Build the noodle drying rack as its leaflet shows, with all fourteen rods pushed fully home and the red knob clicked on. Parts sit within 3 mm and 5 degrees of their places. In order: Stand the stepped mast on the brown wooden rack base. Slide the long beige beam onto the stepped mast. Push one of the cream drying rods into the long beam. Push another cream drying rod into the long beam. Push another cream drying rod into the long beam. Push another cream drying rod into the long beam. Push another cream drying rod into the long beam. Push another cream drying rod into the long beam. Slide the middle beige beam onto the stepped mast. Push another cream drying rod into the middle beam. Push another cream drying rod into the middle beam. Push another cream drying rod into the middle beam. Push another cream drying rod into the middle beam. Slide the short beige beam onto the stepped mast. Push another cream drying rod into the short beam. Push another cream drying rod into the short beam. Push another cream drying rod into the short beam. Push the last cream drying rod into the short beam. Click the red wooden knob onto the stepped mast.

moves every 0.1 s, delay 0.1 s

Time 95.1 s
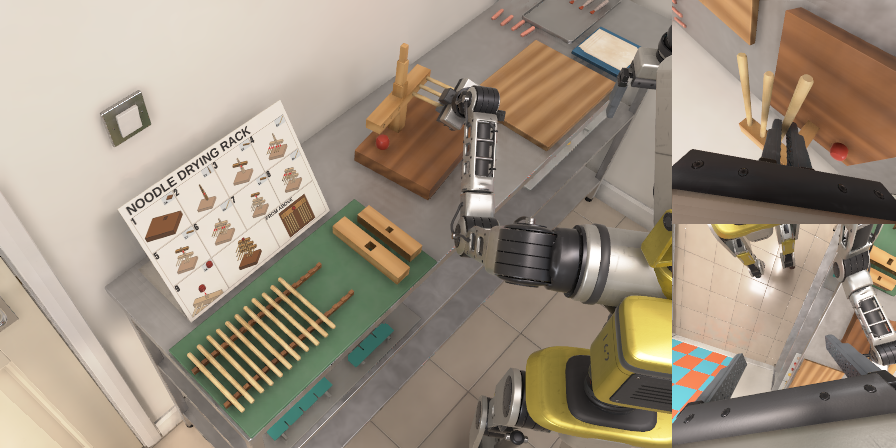C555 R634707449500600500401500517110e696684431 L562781533476571566451550429009e571776434

L496501504500499500500
L496501503
L496501503
L495501504
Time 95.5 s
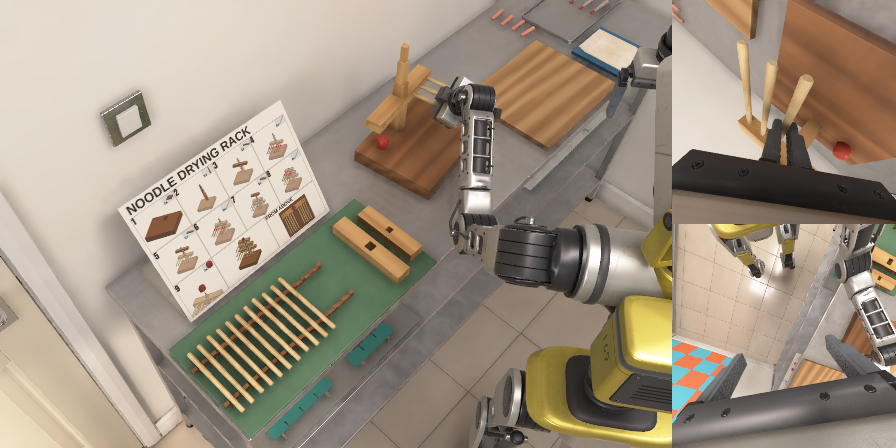C555 R634707449500600500401500517110e696684431 L560781535476571566451550429009e570775435

L496501504
L496501503
L496501502
L496501502
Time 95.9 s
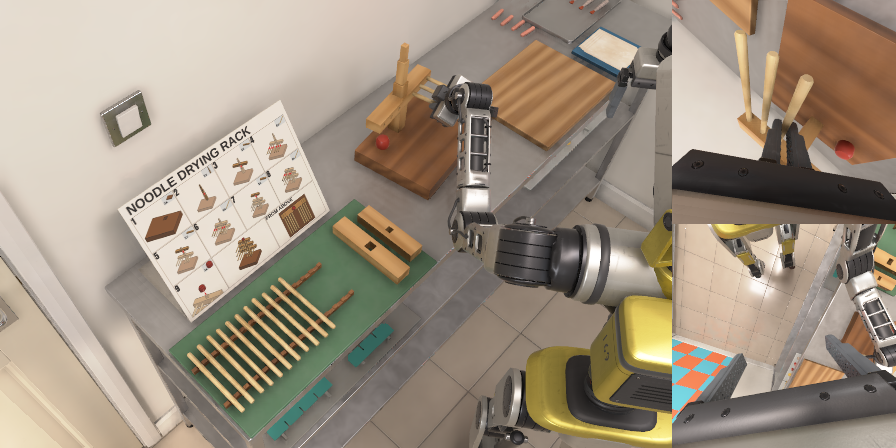C555 R634707449500600500401500517110e696684431 L558781536476571566451550429009e570775436

L498501502
L499501501
L500501500500499501500
L500501500501500501500
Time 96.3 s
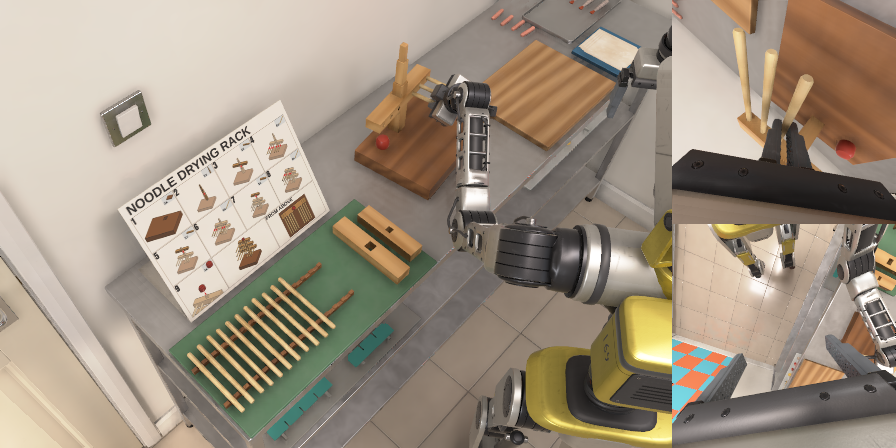C555 R634707449500600500401500517110e696684431 L558781537476571566451550429009e570774436

L500501500
L500500500500500500500
L500500500
hold
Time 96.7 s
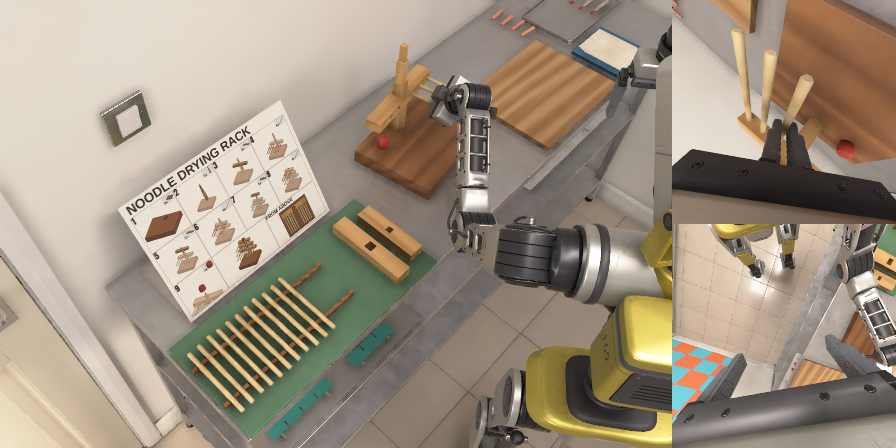C555 R634707449500600500401500517110e696684431 L558781536475570567451550429009e570775435

L500500500500500500514
L500500500500500500510
hold
hold
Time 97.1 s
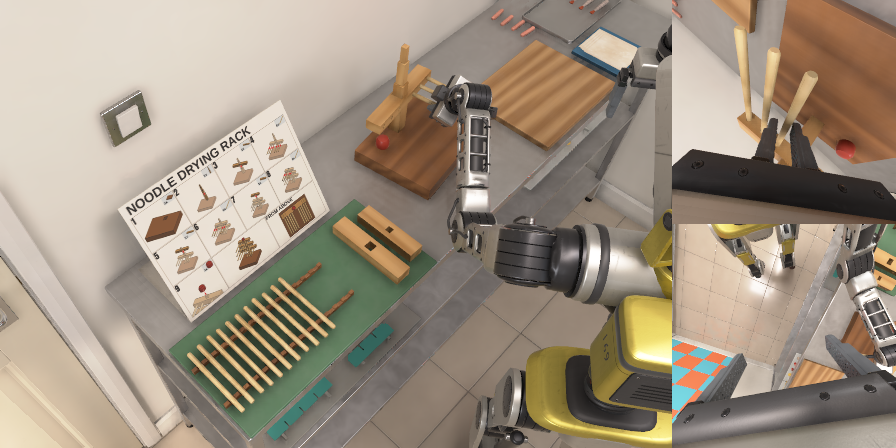C555 R634707449500600500401500517110e696684431 L558781536475570567451550429019e570775435

hold
L497493496
L493484490
L485484478499500501500
L477493465497501502500
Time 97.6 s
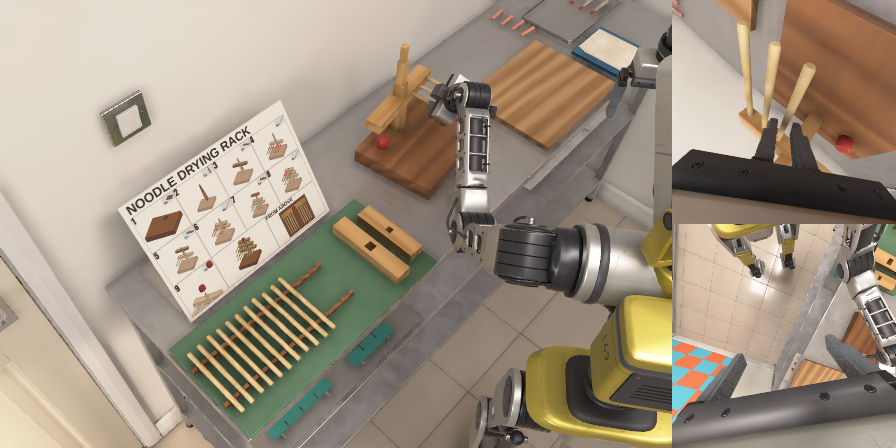C555 R634707449500600500401500517110e696684431 L557778535475570567451550429019e569775435

L472502457496502503500e477516474
L471508454495502504500
L471510454495502504500
L471510454495502503503
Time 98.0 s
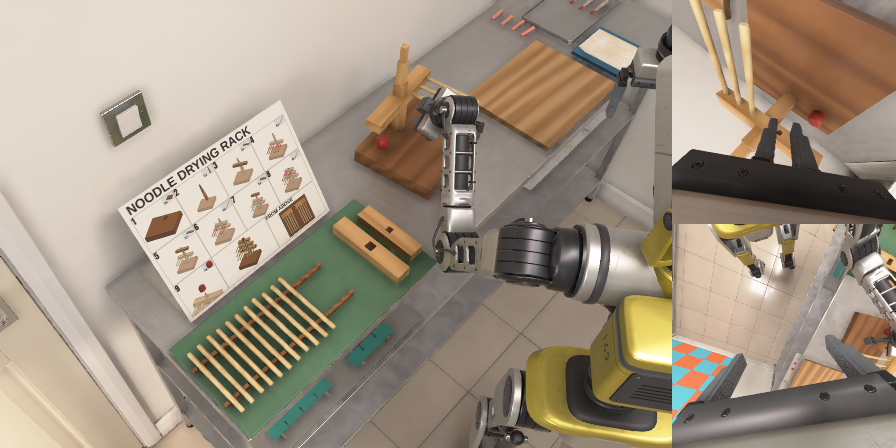C555 R634707449500600500401500517110e696684431 L545778515473573563446543427019e559783422

L471509454495502503500
L470510454494502504495
L470510453494501504500
L470510451495501504500
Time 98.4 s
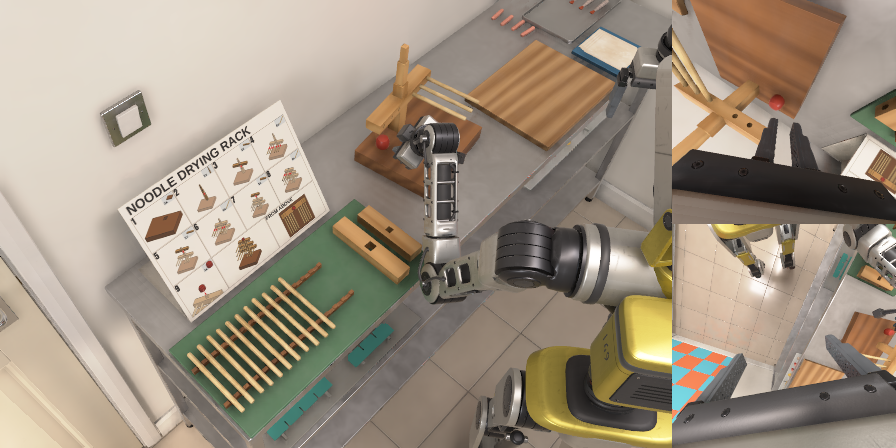C555 R634707449500600500401500517110e696684431 L534781498471575560443536427017e553786411

L472509451495502504500
L473508452495502504500
L473508453495502503500e489500457
L472509454495501503500
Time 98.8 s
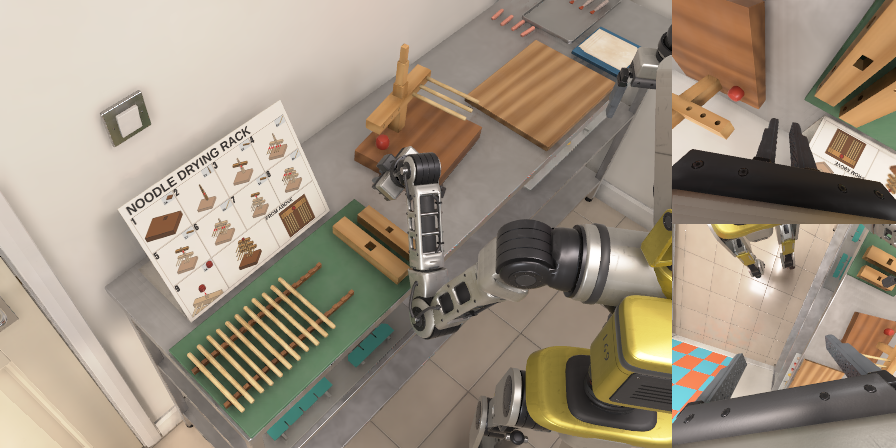C555 R634707449500600500401500517110e696684431 L520785475468578555438527426017e546789388

L471509454495501504500
L472510453495502504500
L471509454495502504500
L471508455495501504500
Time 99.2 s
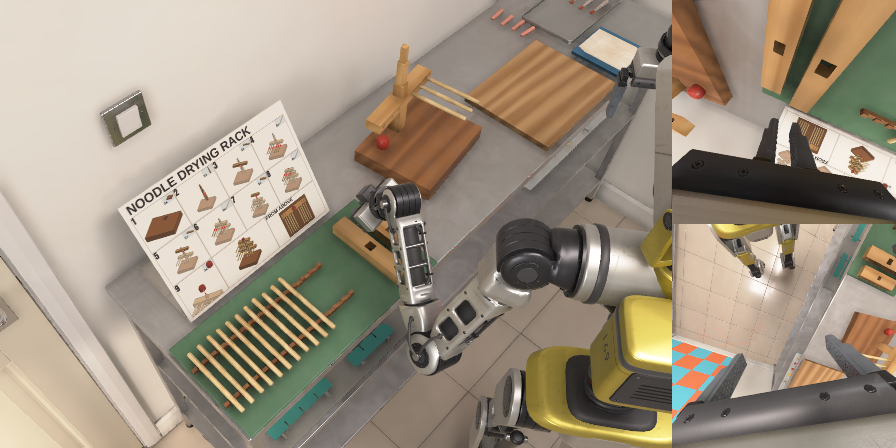C555 R634707449500600500401500517110e696684431 L510788458466579551435519426017e545787374

L471508456495501504500
L472508455495502503500
L472508455495502503500
L472507455495502504500
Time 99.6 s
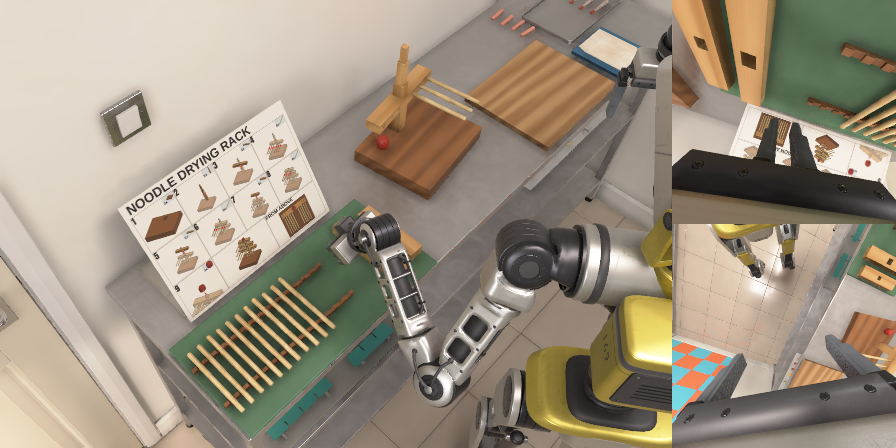C555 R634707449500600500401500517110e696684431 L497792438463581546433511427017e547784358

L472509455496501504500
L472511456496501504500
L479515466496501503500
L488519480
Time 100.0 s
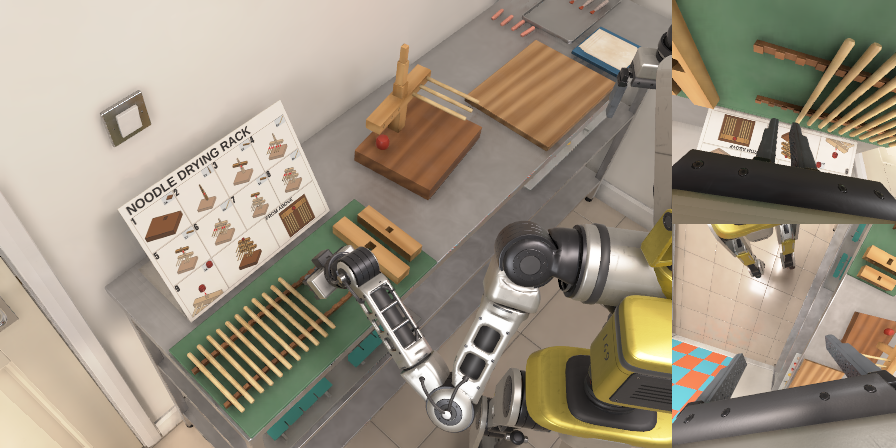C555 R634707449500600500401500517110e696684431 L485796419460581542430503428017e551778346

L495515492
L499507498
hold
hold
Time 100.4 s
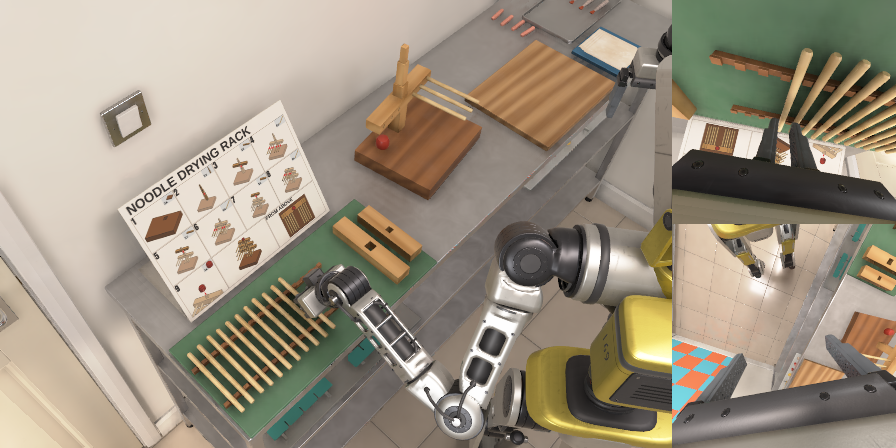C555 R634707449500600500401500517110e696684431 L482801414459582540430500429017e554778344

L500510500
L500520500
L500522500
L500518500
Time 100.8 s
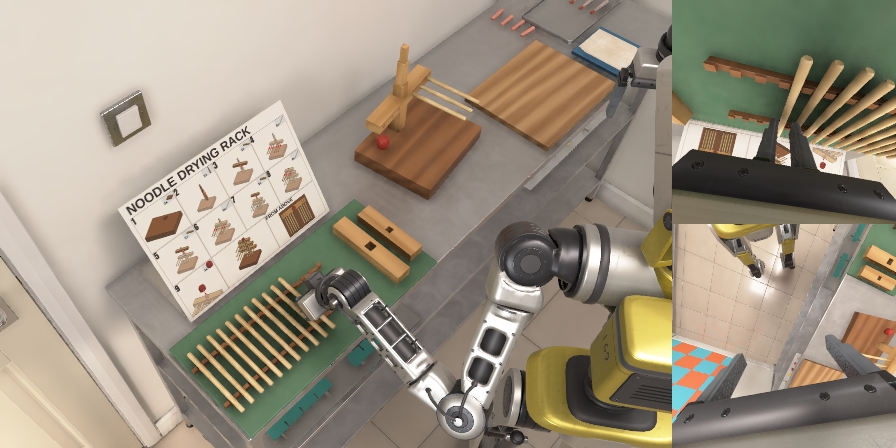C555 R634707449500600500401500517110e696684431 L482807414459582540430500429017e556779344

L500511500499500500500
hold
hold
L500500500500500500483
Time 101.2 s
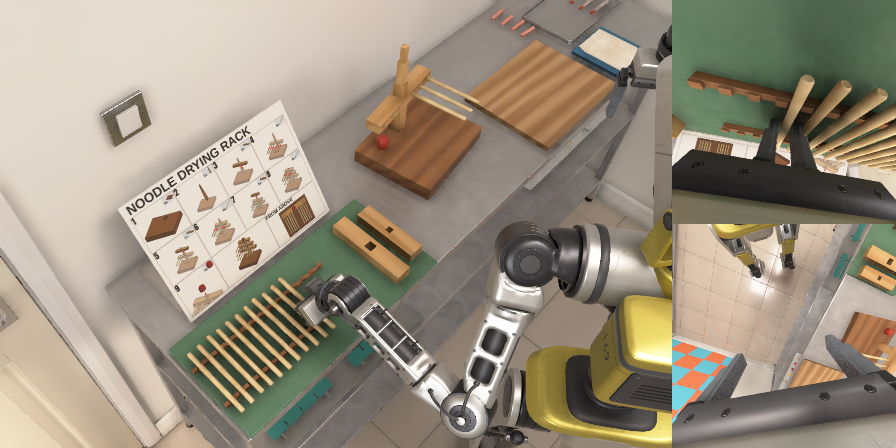C555 R634707449500600500401500517110e696684431 L482810414459582540430500429017e557779345

hold
hold
hold
L500498500
L501489501
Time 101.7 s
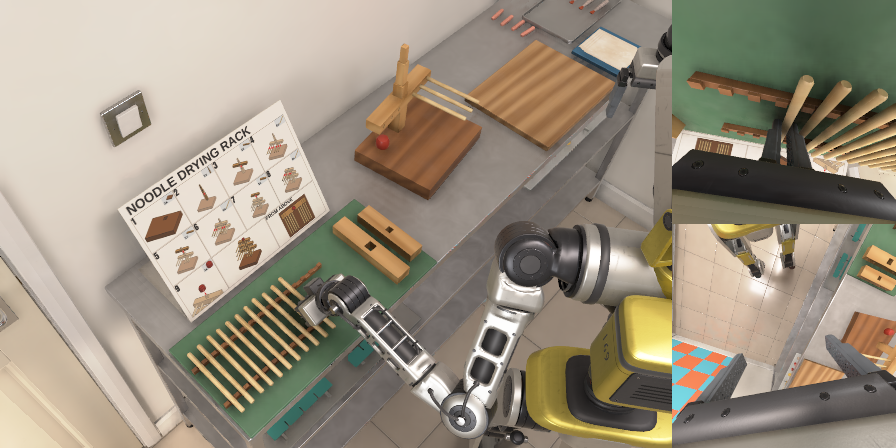C555 R634707449500600500401500517110e696684431 L482810414459582540430500429009e557779345

L503479504501500500500
L513475516503499498500
L523477529504499496500
L530482538505499495500
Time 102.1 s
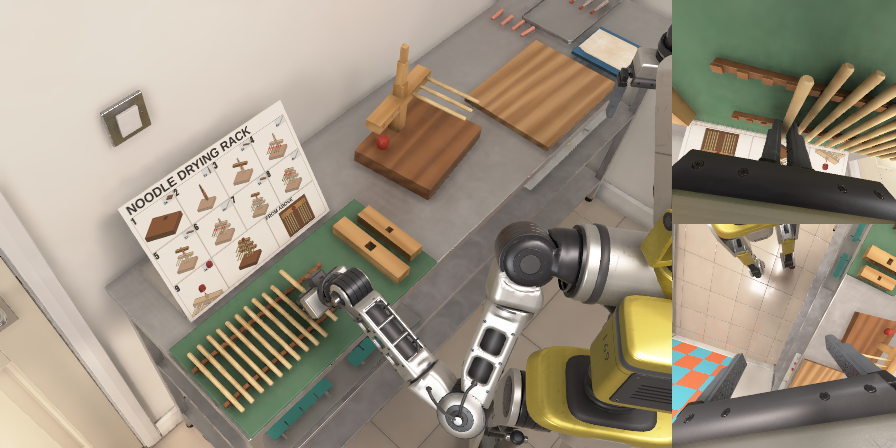C555 R634707449500600500401500517110e696684431 L484803417460582541430502428009e555779345

L532486541506498495500
L533486542506498495500
L534485542506499495500
L534485541506499495500
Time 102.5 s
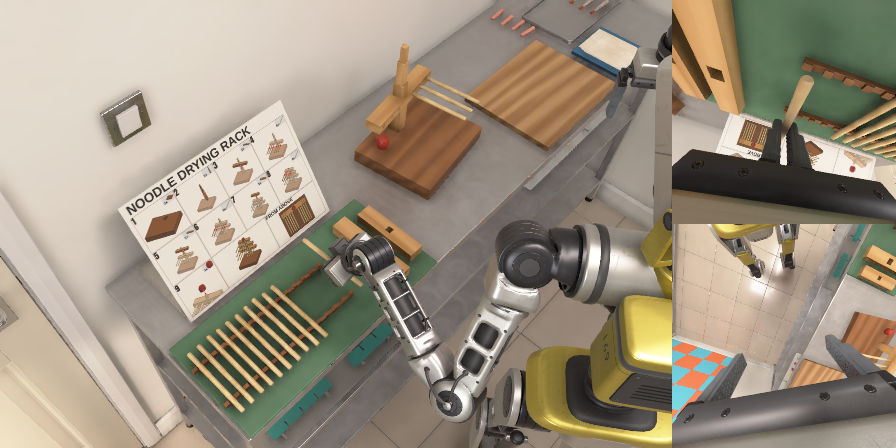C555 R634707449500600500401500517110e696684431 L498796434464581547433512427009e553784355

L534485541506498494500
L534484542506498494500
L534485542506498495500
L533486542506499495500
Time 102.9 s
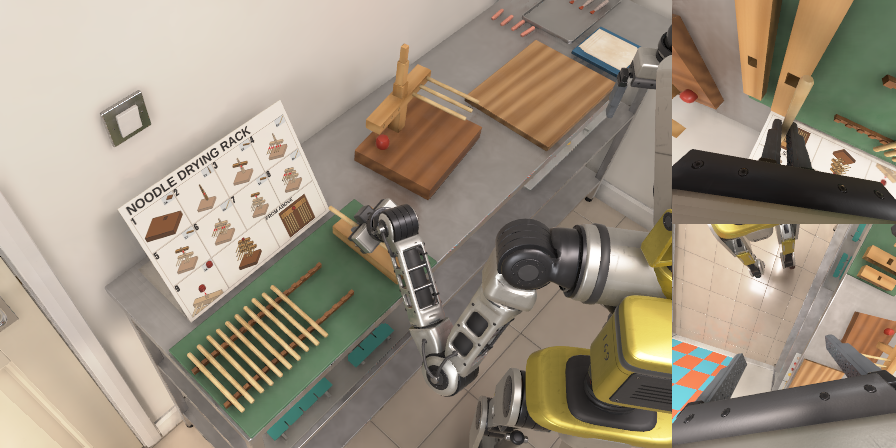C555 R634707449500600500401500517110e696684431 L512789451469579553436524427009e552789369

L533486542506499495500
L533488542506499495500
L533490543506499496500
L533491544505499496500
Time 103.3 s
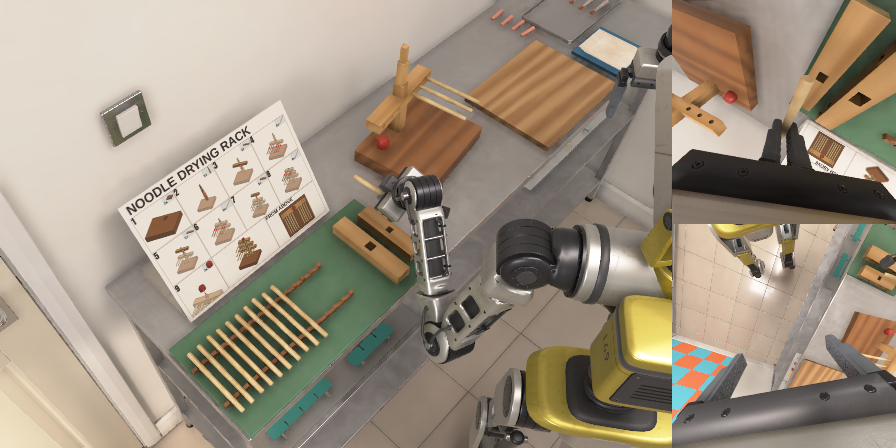C555 R634707449500600500401500517110e696684431 L528783472474576559441536428009e555791390

L533493544505499496500
L533496544504499496500
L533498543504499497500
L532499543504499497500
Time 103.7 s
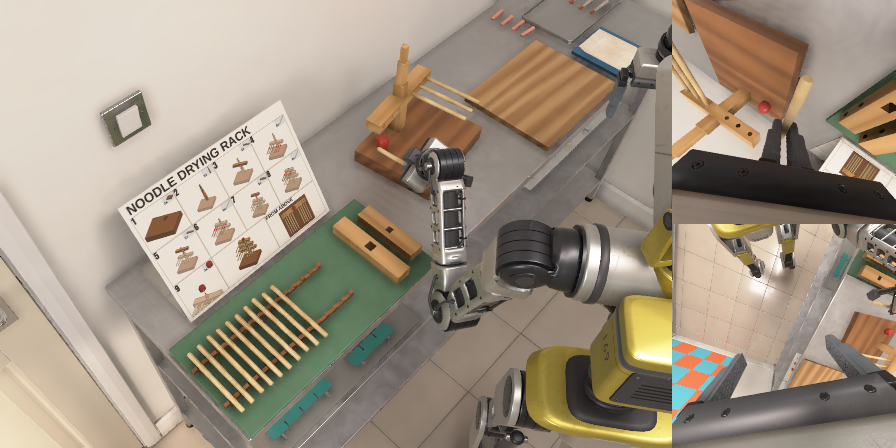C555 R634707449500600500401500517110e696684431 L541781488476574563444543429009e560791402

L530501543503499497500
L528501543503500498500
L524501542503500498500
L511501533
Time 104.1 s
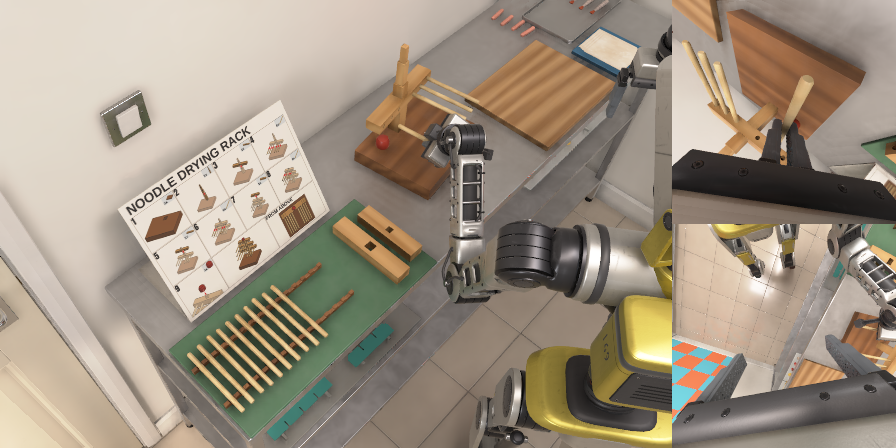C555 R634707449500600500401500517110e696684431 L554781507478572566447548430009e568788415

L497501522501500499500
L492500511
L495500504
hold
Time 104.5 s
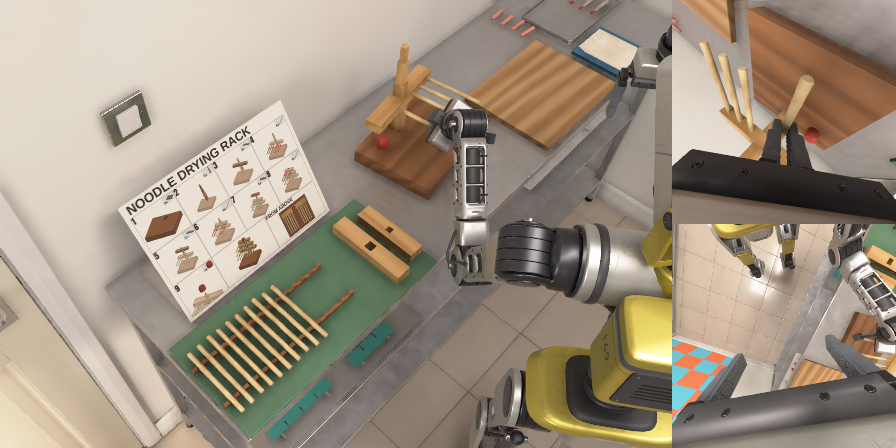C555 R634707449500600500401500517110e696684431 L555781517479571567447550431009e569784422

L499500500
hold
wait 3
L499500500
L496500502501499500500
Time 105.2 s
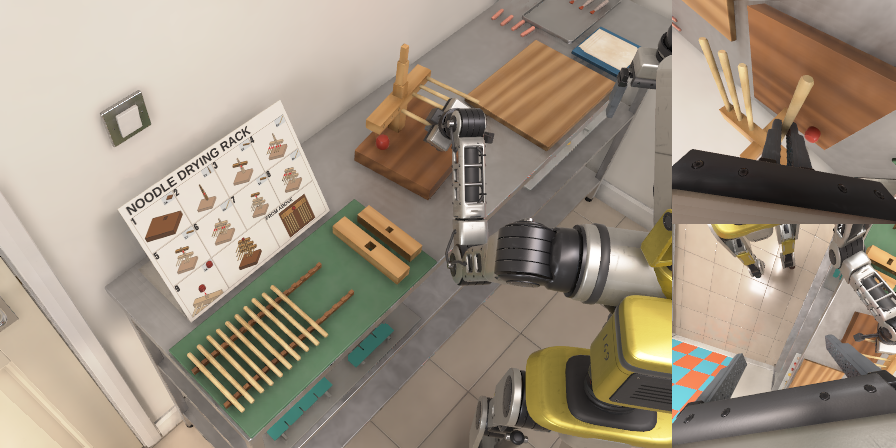C555 R634707449500600500401500517110e696684431 L555781518479571567447550431009e569784422

L495501503
L495501503500500500500
L496500503
L496499503
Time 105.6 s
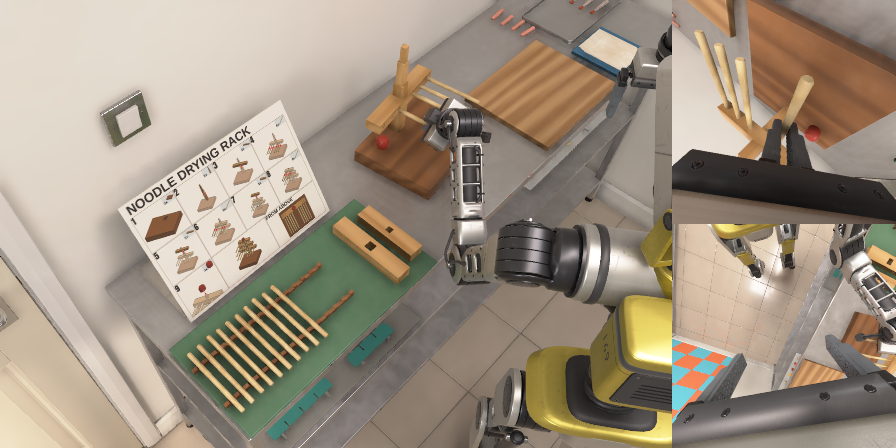C555 R634707449500600500401500517110e696684431 L553781518479571567448550431009e568784422

L496499503
L495499503
L495500503
L495500503
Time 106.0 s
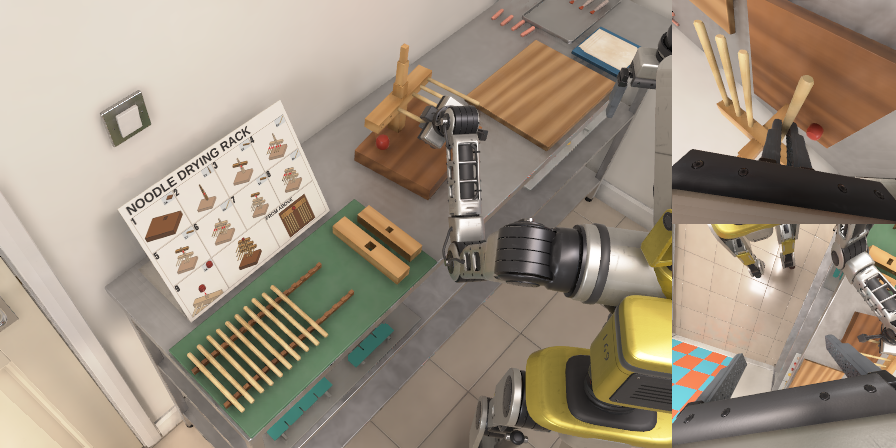C555 R634707449500600500401500517110e696684431 L551781520479571567448550431009e567783424

L495500503e493499501
L495500503500501500500e493499501
L495500502
L495500502
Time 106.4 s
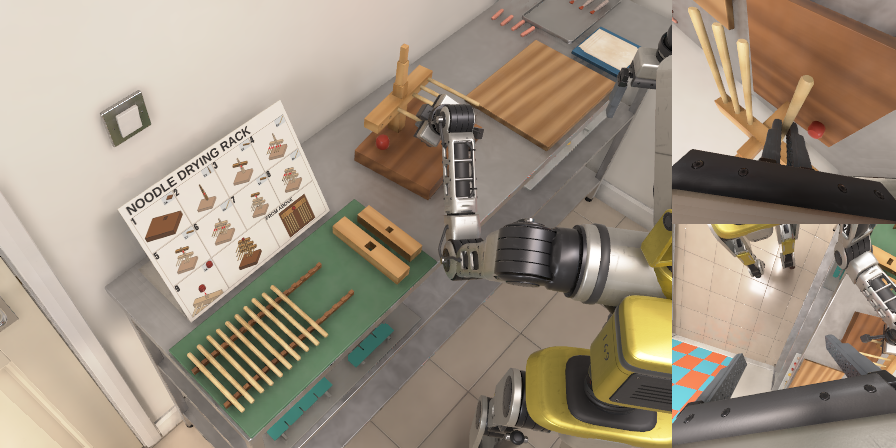C555 R634707449500600500401500517110e696684431 L549781521479571568447550431009e565783424

L495500503
L496500503
L497500502
L499500501501499501500
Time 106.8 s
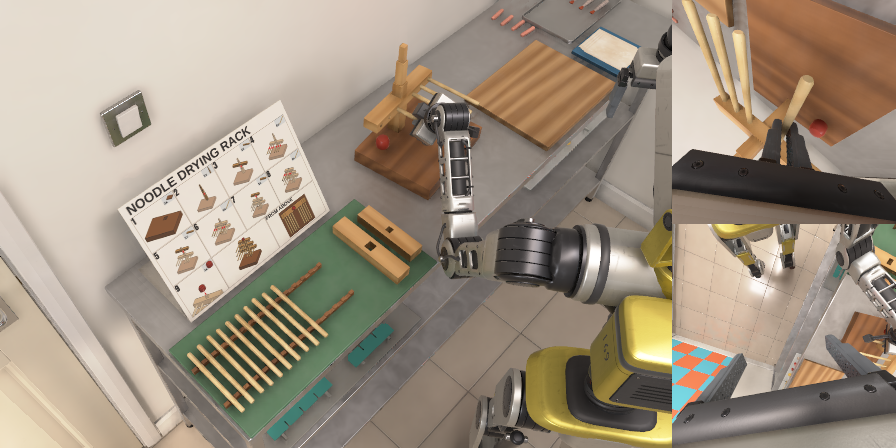C555 R634707449500600500401500517110e696684431 L548781522480571568447550432009e564782425

L500500500
L500500500501499501500
L500500500
L500500500500499501500
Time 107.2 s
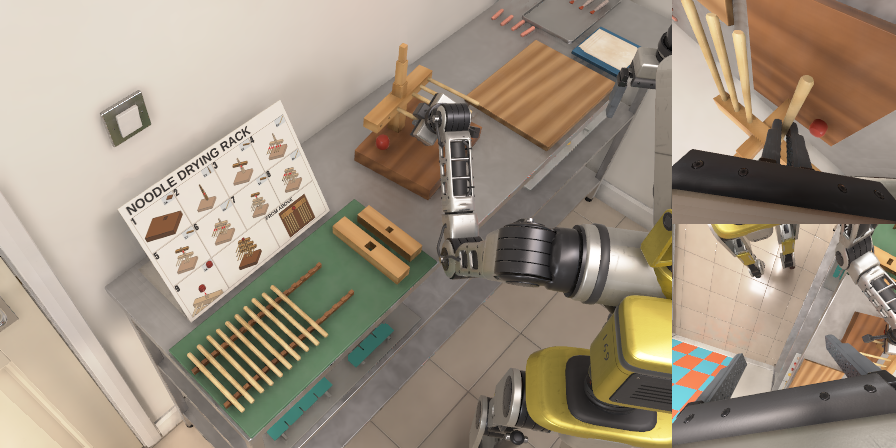C555 R634707449500600500401500517110e696684431 L548781522479570568447550432009e565782425

hold
L500500500
hold
L500500500500500500515
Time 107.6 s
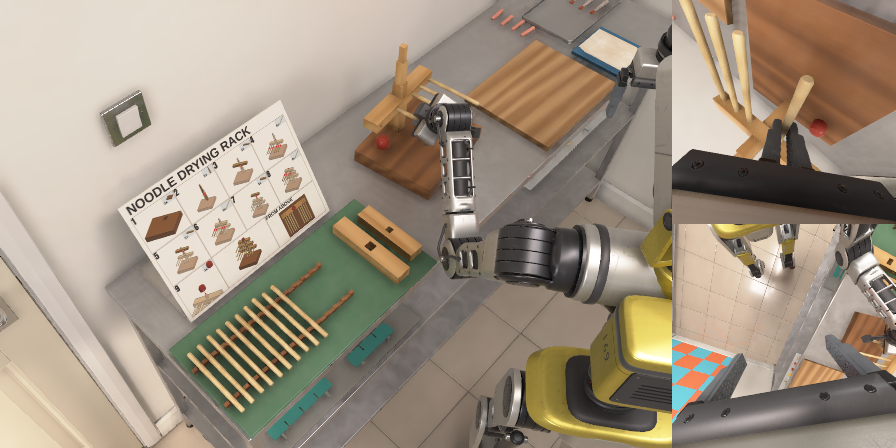C555 R634707449500600500401500517110e696684431 L548781522478570568447550431009e565782425

L500500500500500500510
hold
hold
L498496497
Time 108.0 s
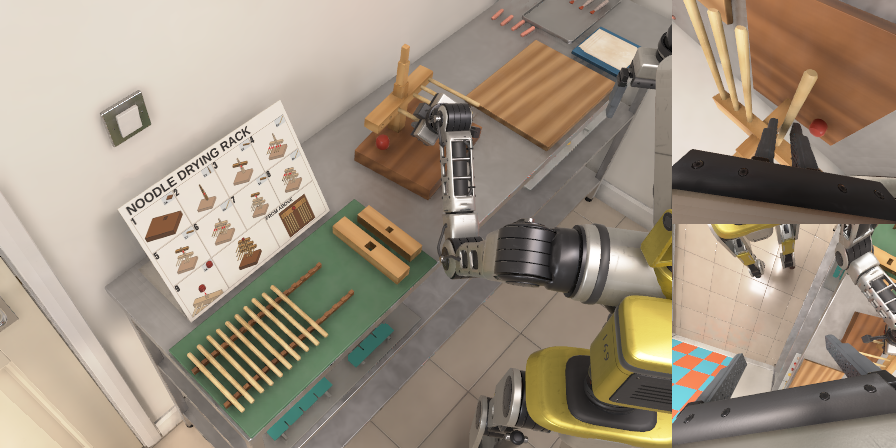C555 R634707449500600500401500517110e696684431 L548781522478570568447550431019e565782425

L495489492
L488486482499500501500
L480490469498501502500
L475498459496501503500
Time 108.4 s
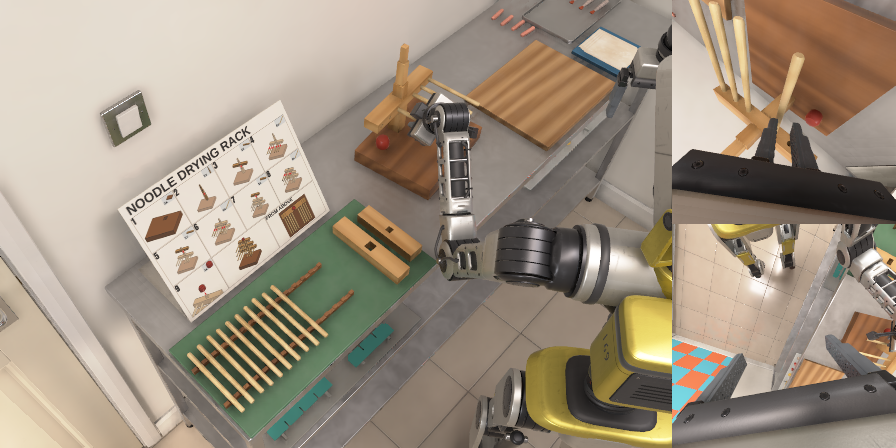C555 R634707449500600500401500517110e696684431 L544777517477570567447549431019e563783424

L473506455495501504500
L473510454495502504503
L473511454495502504500
L472511454494501504500
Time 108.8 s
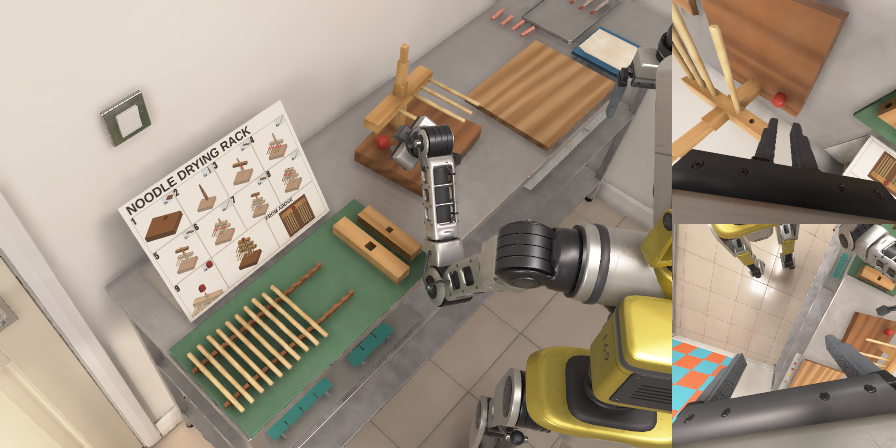C555 R634707449500600500401500517110e696684431 L531780495475573563442541429019e555788408

L471512454494501504500e484505461
L470511454495502504503
L470510454495502504503
L471509454494501504495
